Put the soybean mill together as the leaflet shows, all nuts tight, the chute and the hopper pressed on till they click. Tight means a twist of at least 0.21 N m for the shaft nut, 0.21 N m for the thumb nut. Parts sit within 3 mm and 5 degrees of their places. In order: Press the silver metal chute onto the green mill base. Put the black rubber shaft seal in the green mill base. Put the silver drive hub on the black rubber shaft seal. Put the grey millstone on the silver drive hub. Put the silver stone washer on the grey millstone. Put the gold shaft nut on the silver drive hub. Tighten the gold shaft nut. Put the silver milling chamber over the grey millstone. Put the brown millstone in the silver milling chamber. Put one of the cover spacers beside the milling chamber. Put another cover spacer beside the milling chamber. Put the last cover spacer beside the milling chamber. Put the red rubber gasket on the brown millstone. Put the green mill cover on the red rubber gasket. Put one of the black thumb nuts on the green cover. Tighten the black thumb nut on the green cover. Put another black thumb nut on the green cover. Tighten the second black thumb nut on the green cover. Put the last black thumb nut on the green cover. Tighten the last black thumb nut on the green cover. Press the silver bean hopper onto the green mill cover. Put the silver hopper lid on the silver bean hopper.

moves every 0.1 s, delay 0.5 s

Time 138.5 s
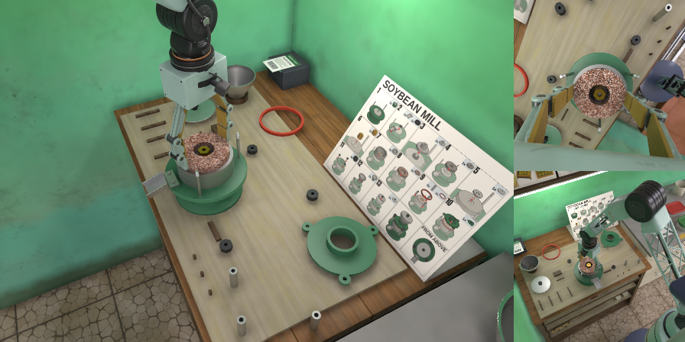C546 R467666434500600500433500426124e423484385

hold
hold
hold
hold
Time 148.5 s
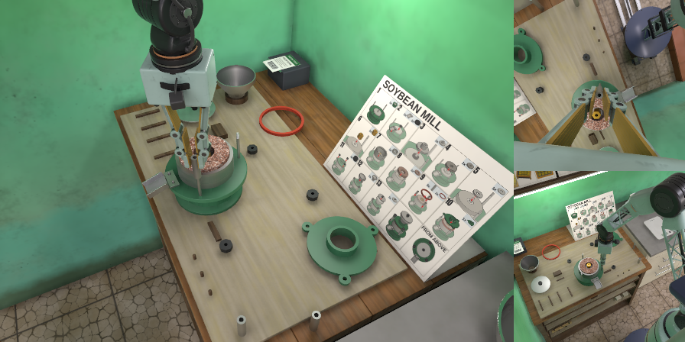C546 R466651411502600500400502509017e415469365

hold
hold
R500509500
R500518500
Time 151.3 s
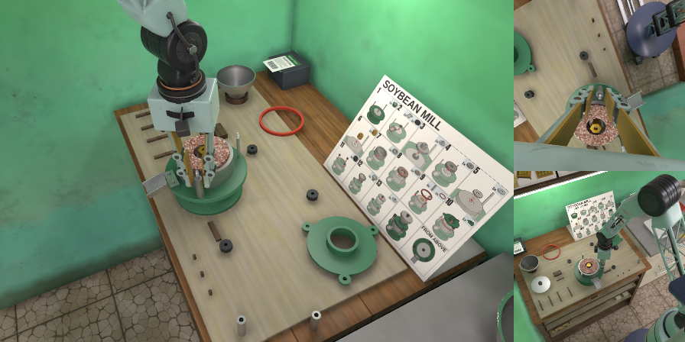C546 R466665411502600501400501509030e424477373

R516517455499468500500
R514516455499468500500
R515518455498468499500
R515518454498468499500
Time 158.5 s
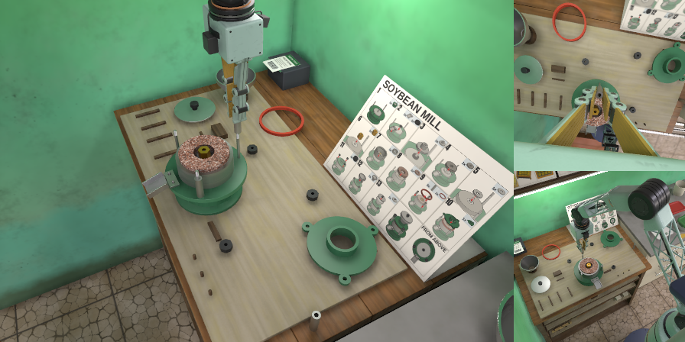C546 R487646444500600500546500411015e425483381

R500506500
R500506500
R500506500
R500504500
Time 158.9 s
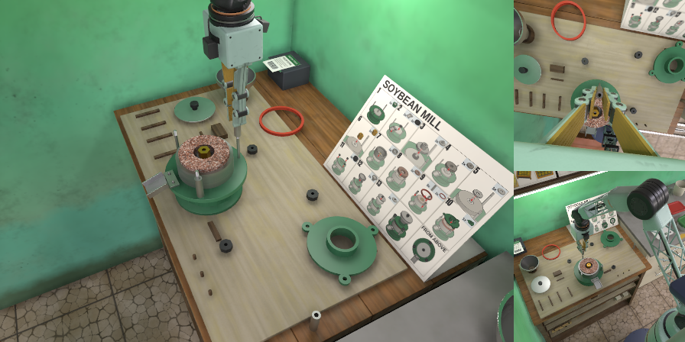C546 R487648444500600500546500411015e426484382

hold
hold
R500508500
R500517500
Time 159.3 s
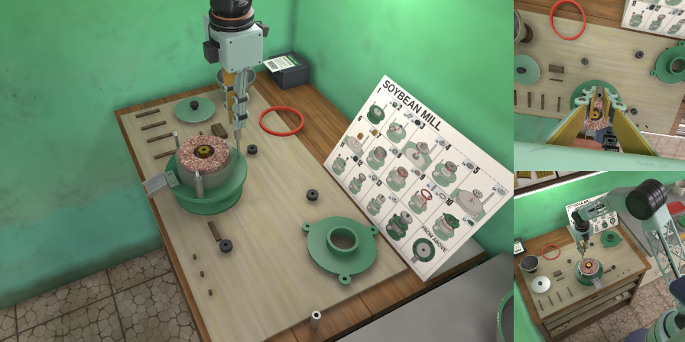C546 R487651444500600500546500411015e427485383

R500526501
R500526500
R500524500501500500500
R499519500
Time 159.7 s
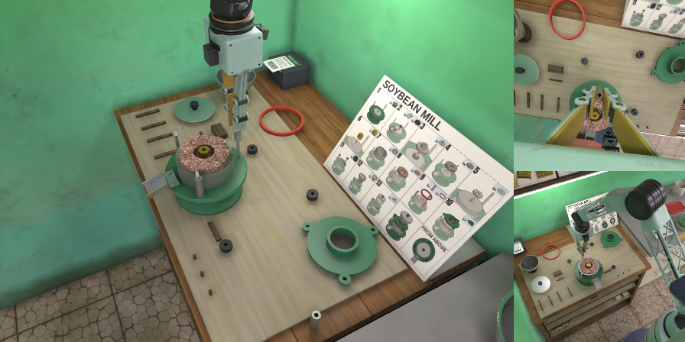C546 R487652444500600500546500411015e427486383

R499514500
R500510500
hold
hold
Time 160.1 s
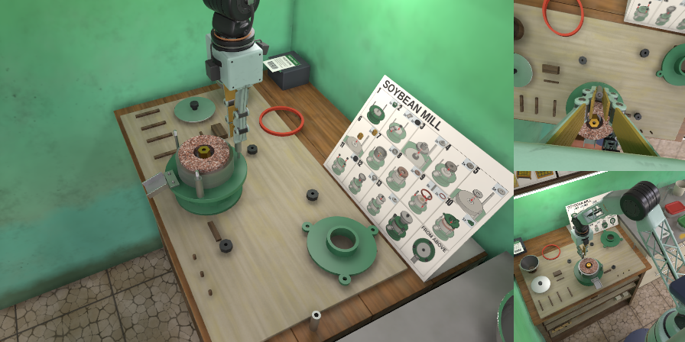C546 R487663444500600499546499411015e431490387

R500501500500500500515
R500500501500500500514
hold
R500500500
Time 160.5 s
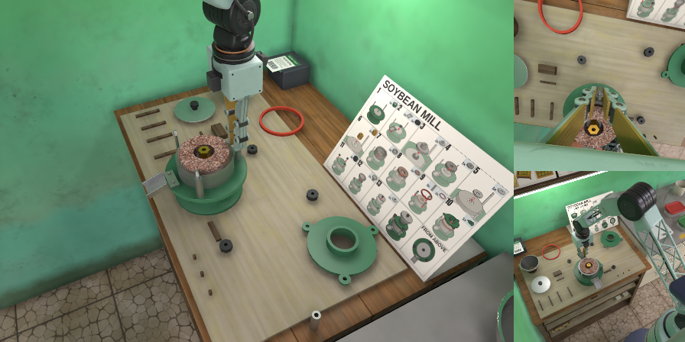C546 R487668444500600500546500411016e433493389

hold
hold
hold
hold
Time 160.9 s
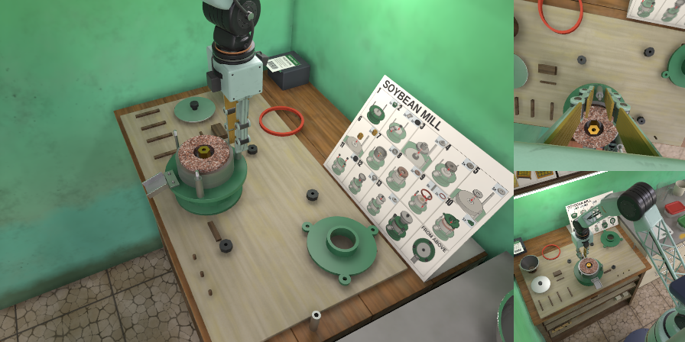C546 R487668444500600500546500411031e433494389

hold
hold
R500484500
R501468499500501500500
R503459491500503500500
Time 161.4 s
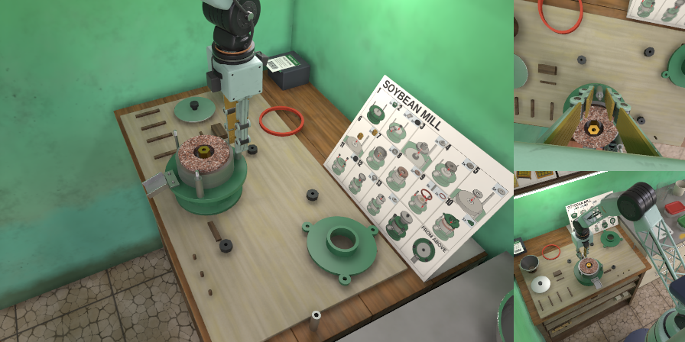C546 R487668444500600500546500411030e433494389

R508467480499506500506
R519486455499513501500
R527504433500519501500
R530517427500520501500
R525518434499519501500
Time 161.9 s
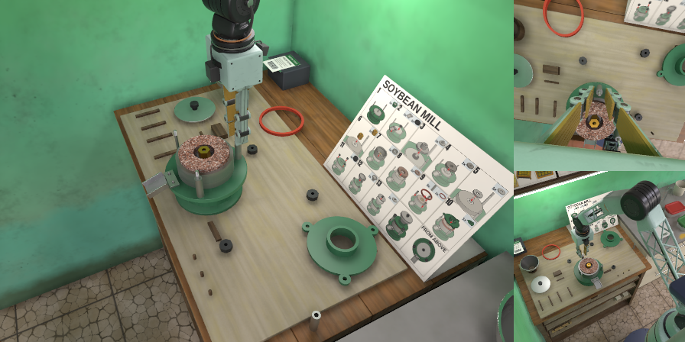C546 R487659443500600501546500411030e431490387

R523518439498518500500
R524520439498517499500
R524520439498517499500
R523519440498517499500
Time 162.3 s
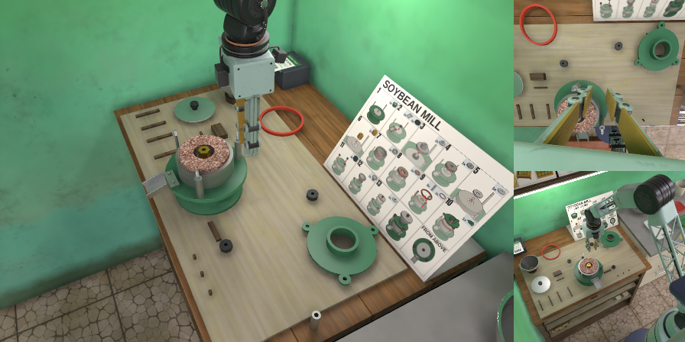C546 R496656423500600501526501404036e432484375

R524519440498517499500
R524519440498517499500
R524519439498517499500
R523519440498517499500
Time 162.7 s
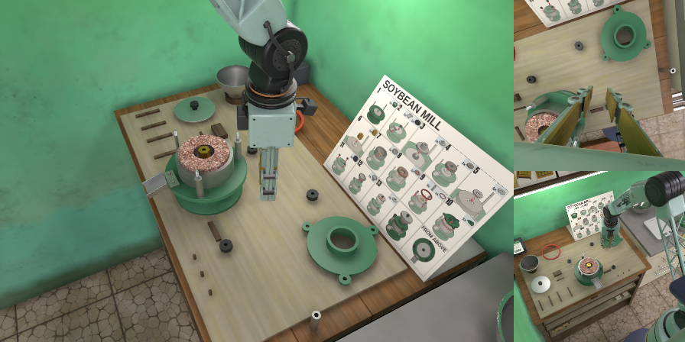C546 R506663397499600501501501400036e443485362

R522518443498516499500
R521516447498515499500
R518513455498513499500
R514510465498510499500
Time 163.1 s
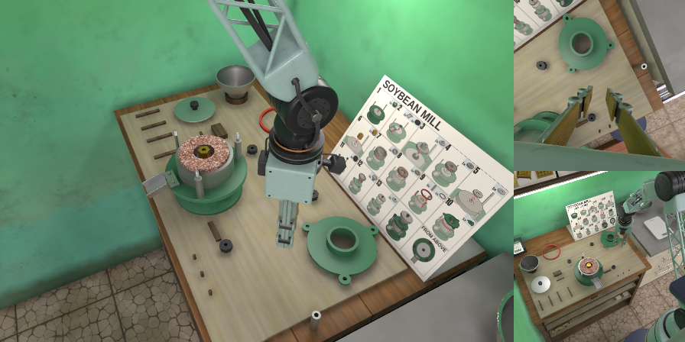C546 R517671372499600501476501403036e454488349

R509507477498506499500
R506505486498504499500
R503502494
R500500498
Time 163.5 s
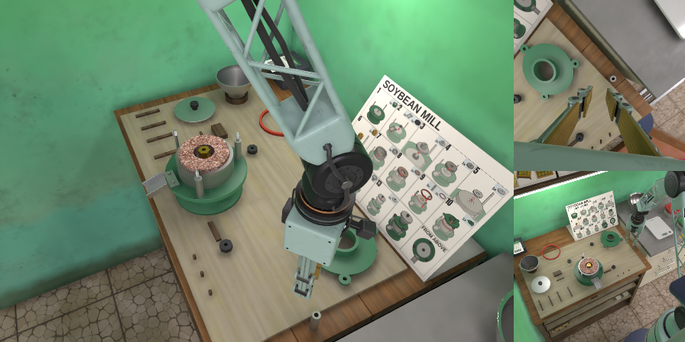C546 R526678348499600501454501411036e464493335

hold
hold
R500509501500500500500
R500518501
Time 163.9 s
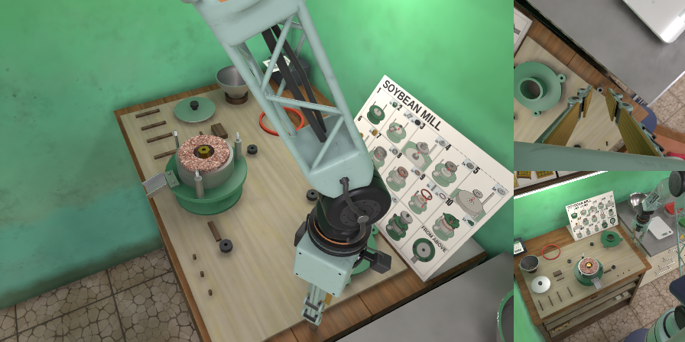C546 R529681340499600501446500416036e468496328

R501522500
R500518500
R499513500
R500509500
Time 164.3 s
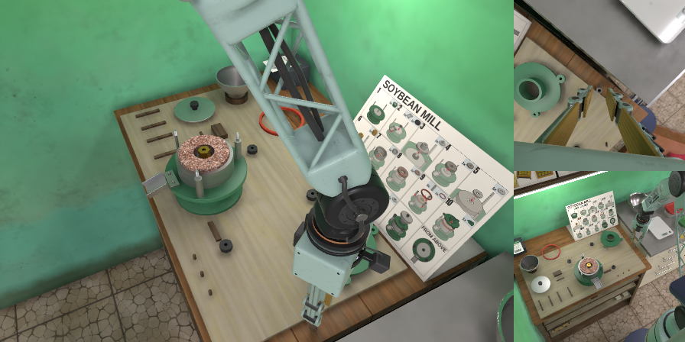C546 R529681339500600500446500416036e468496328

R499505499
R500502499
hold
R500499500500500500471
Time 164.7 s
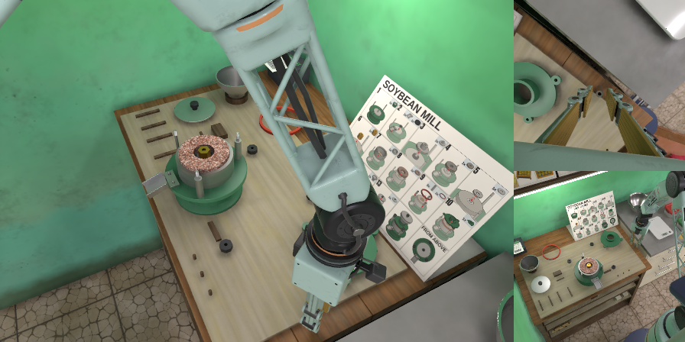C546 R529689340499600500446500416036e473501329

hold
hold
hold
hold
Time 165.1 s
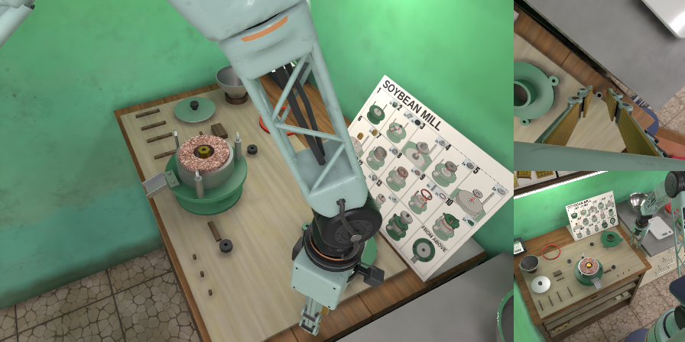C546 R529691339500600500446500416036e474503329

hold
hold
hold
R498486503
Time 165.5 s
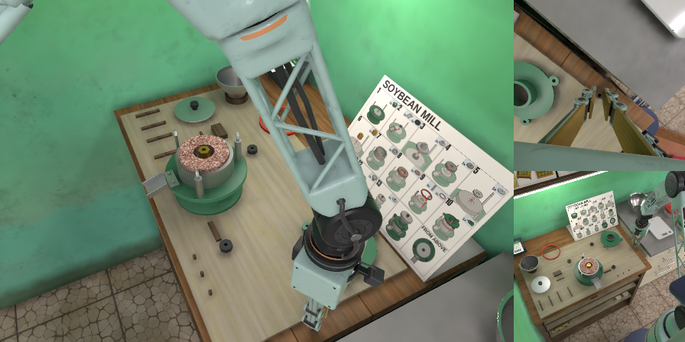C546 R529691339500600500446500416017e474503329

R494473508
R483464522
R473467536
R465470546
R462472548
R463474548501501502500
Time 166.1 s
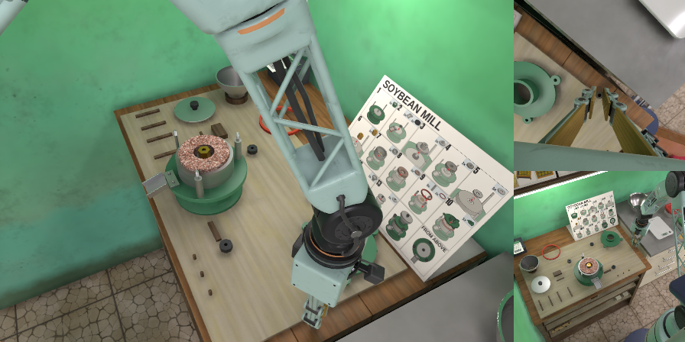C546 R529688340500600500446500416016e473501329

R464475548
R465474547
R467473548501500502500
R466473548
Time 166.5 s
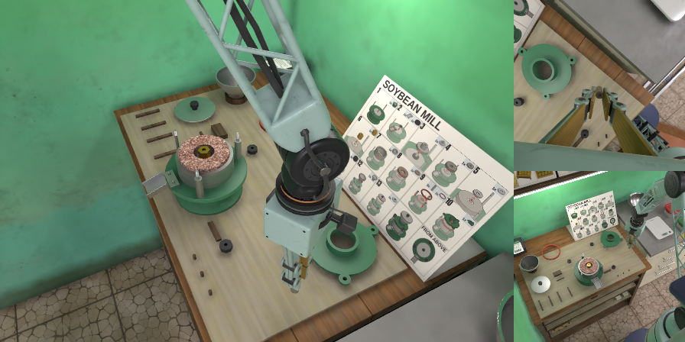C546 R517674355502600499446500416017e459489337

R464474548
R463476548
R464476548
R464476548501501502500
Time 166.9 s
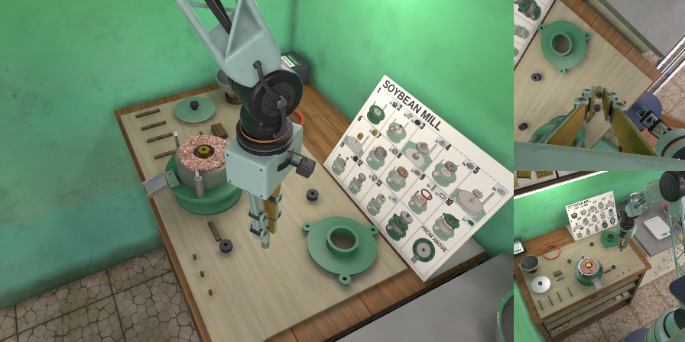C546 R502663375502600499445500416016e444480348

R463477548
R463482549
R464488551502500502500
R464494551
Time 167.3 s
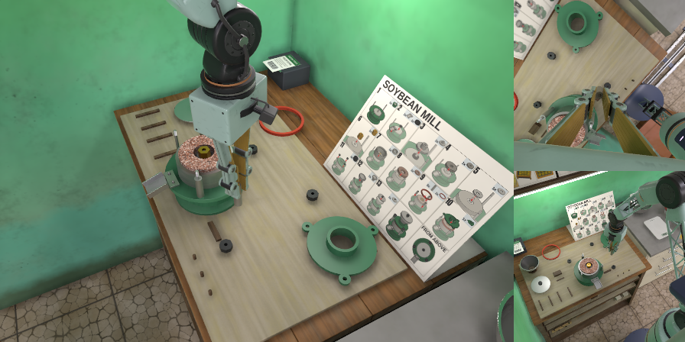C546 R487652395502600499445500417016e429473356

R463497549
R463499547502501502500
R466500545
R471502538
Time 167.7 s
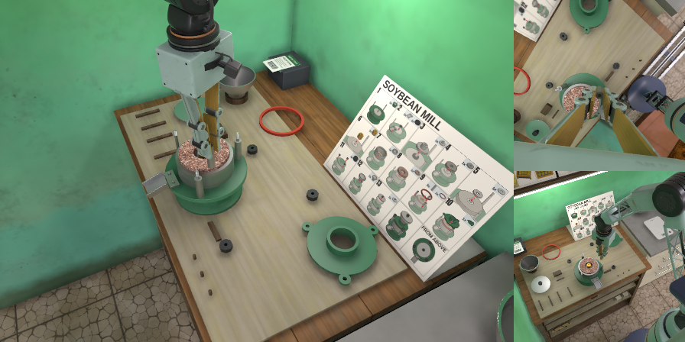C546 R472643415502600498444500417017e415469363

R477504530
R486506519
R493508511
R497506504
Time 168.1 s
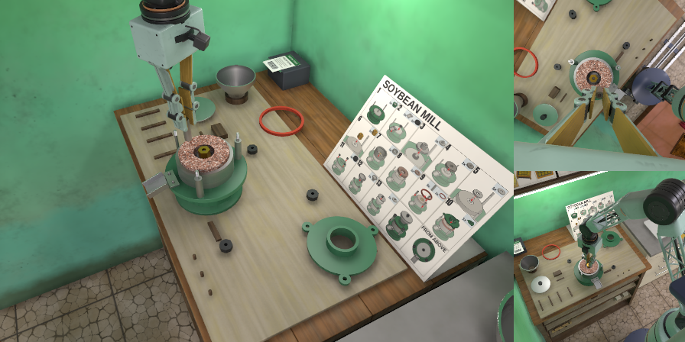C546 R457642435501600499443500418017e407469373

R499502501
hold
hold
R500501501
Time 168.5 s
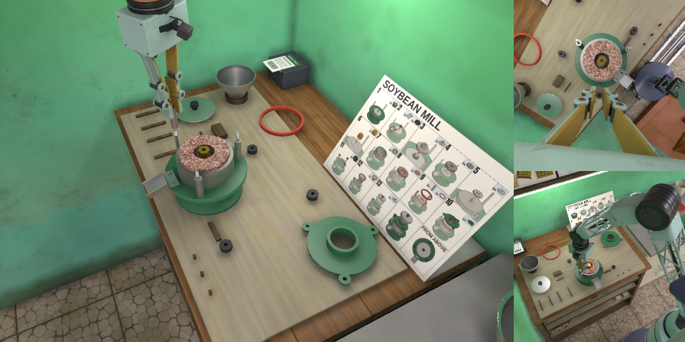C546 R448643446501600499443500418017e402472380

R500502501499500500500
R500504501
R500505501
R500505501
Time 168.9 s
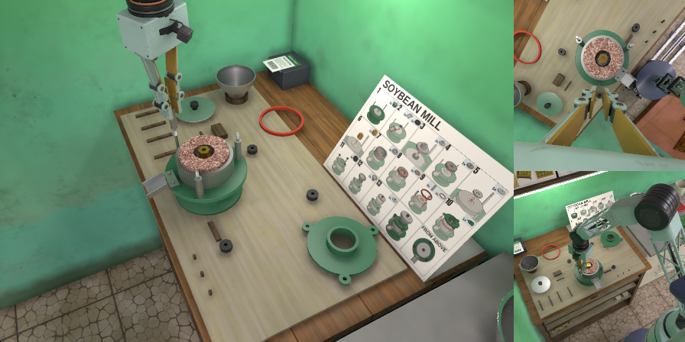C546 R448644446500600500443500418016e403472381

R499505500
R499506500
R500506500
R500506500
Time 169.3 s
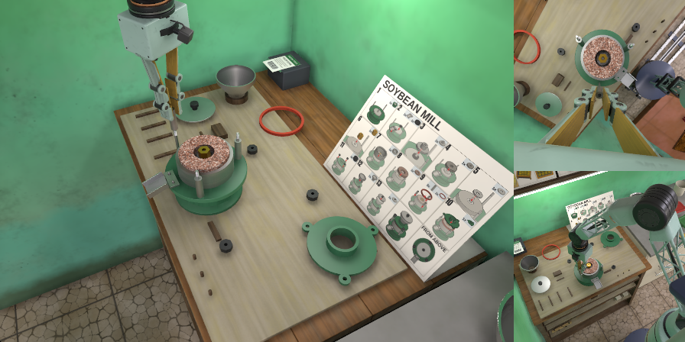C546 R448646447500600499443499418016e403473382

R500506500
R499506500
R499506500
R500506500
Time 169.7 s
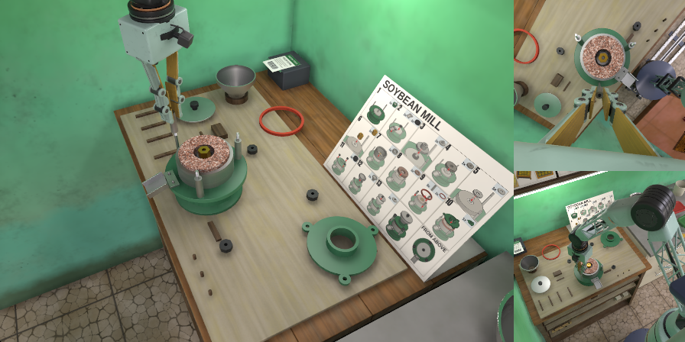C546 R448648447500600499443499418016e404474383

R500506500
R500500500
hold
hold
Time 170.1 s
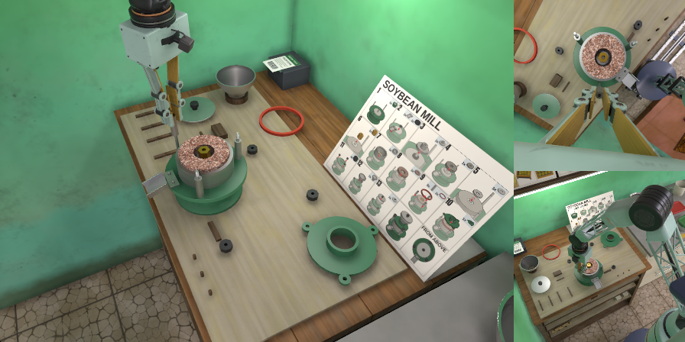C546 R448651447500600499443499418016e405475385

hold
hold
hold
R500500500
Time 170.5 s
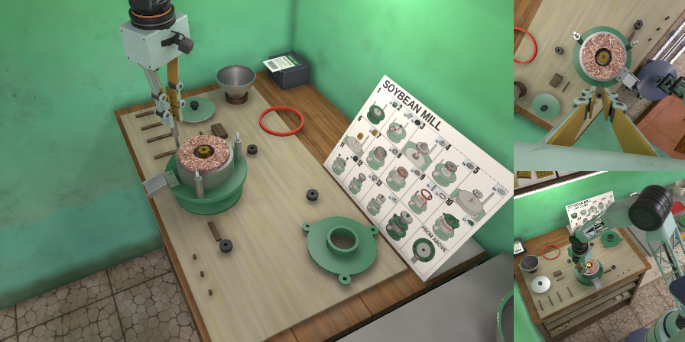C546 R447651447500600499443499418017e405475385

R501501500501500501500
R502502500
R501502500
R500502500
R499503500500500500500
R499503500
hold
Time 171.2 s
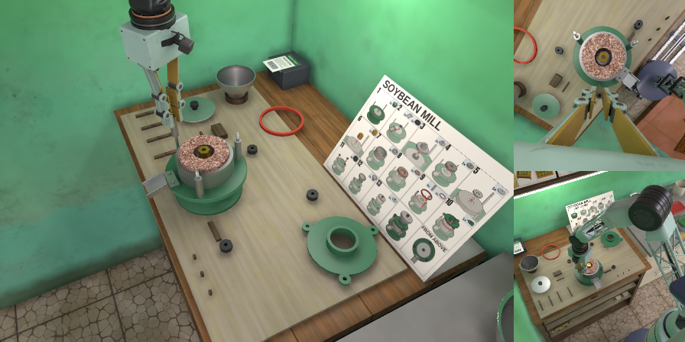C546 R448651447499600500443500418016e406476385

R500500500
hold
hold
R500509500
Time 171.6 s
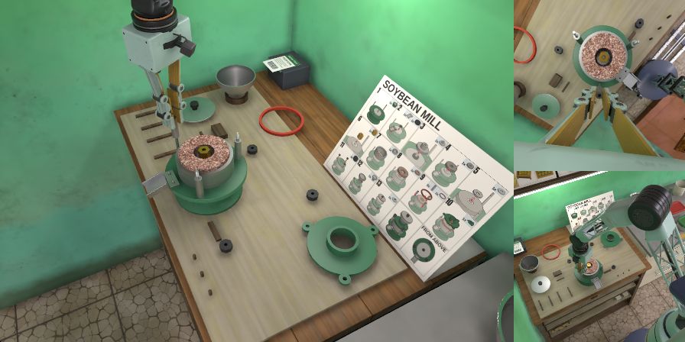C546 R448652447499600500443499418016e406476385

R500518500
R501525500
R501524500
R500522500
R499519500
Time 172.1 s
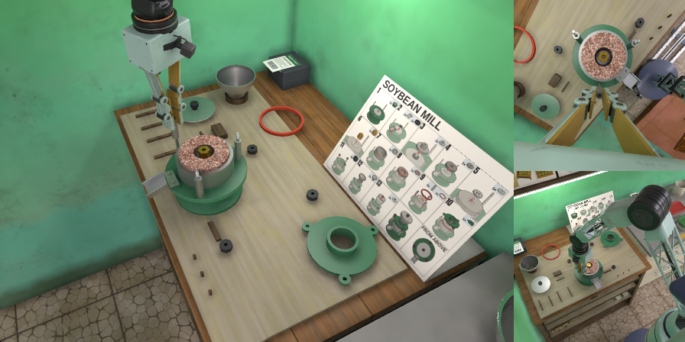C546 R448653447499600500443499418016e407476386

R499514500
R500509500
hold
hold
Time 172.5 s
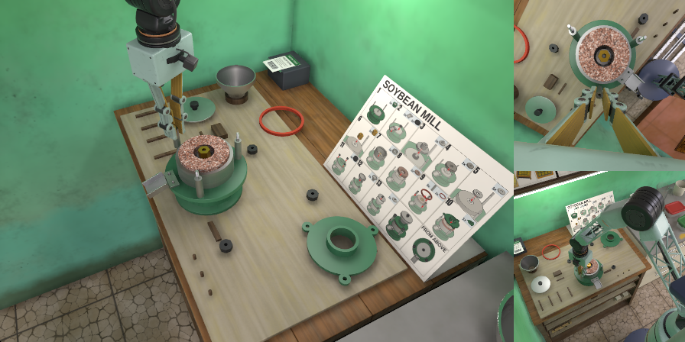C546 R448662447498600500443499418016e410481391

hold
R500501500500500500514
R500501500500500500513
hold
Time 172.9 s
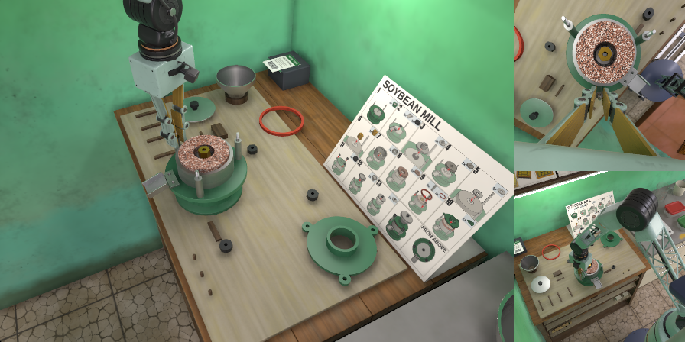C546 R448668447499600500443499418016e412484394

hold
hold
hold
hold
